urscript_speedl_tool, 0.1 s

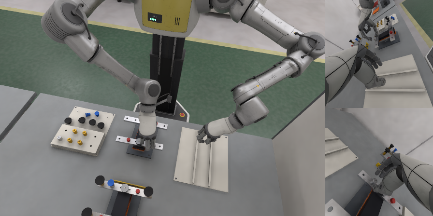R -13 740 373, -3 100 -5, 1 -5 -100, 30, tips 15 28 134, 26 73 135, 6 74 135, -11 43 71. L 240 726 387, 0 100 0, 98 0 18, 40, tips 14 -23 134, 26 -79 135, 7 -79 135, -11 -43 71. Base. Camera 860, 4 80 60, 100 -5 0

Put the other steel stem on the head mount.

speedl(in_tool([-0.188, -0.013, -0.054, 0.00, 0.00, 0.00]), a=5) # right
rq_move(181) # right
set_thumb([0.000, 0.000, 0.000]) # right
set_index([0.000, 0.000, 0.000]) # right
set_middle([0.000, 0.000, 0.000]) # right
set_ring([0.000, 0.000, 0.000]) # right
speedl(in_tool([0.000, 0.000, 0.000, 0.00, 0.00, 0.00]), a=5) # left
rq_move(158) # left
set_thumb([0.000, 0.000, 0.000]) # left
set_index([0.000, 0.000, 0.000]) # left
set_middle([0.000, 0.000, 0.000]) # left
set_ring([0.000, 0.000, 0.000]) # left
set_base([0.000, 0.000, 0.00])
